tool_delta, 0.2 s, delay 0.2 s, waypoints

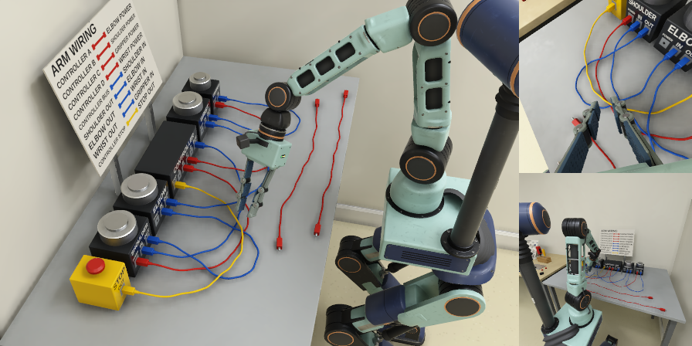R -33 960 907, -30 87 -40, -79 0 61, 25. Base. Camera 1055, 0 68 73, 100 0 0

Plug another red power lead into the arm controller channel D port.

R491473501509500484500 B500500500
